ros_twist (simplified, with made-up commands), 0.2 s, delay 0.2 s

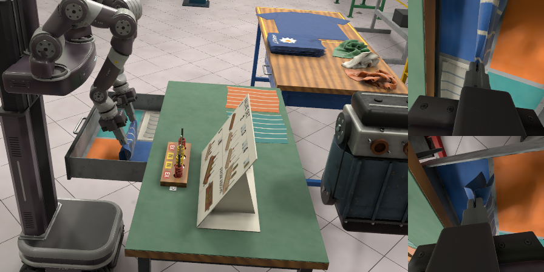R 297 -146 825, 36 5 -93, -93 2 -36, 2. L 301 49 825, 34 -14 -93, -94 0 -34, 2. Base. Camera 594 -1616 1732, 1 86 -51, 100 2 6

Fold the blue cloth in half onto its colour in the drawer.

right_twist: {linear: {x: 0.034, y: 0.001, z: -0.036}, angular: {x: -0.03, y: -0.29, z: 0.00}}
right_gripper: {position: 0.000}
left_twist: {linear: {x: 0.032, y: -0.003, z: -0.035}, angular: {x: 0.01, y: -0.31, z: 0.03}}
left_gripper: {position: 0.000}
cmd_vel: {linear: {x: 0.000, y: 0.000}, angular: {z: 0.00}}
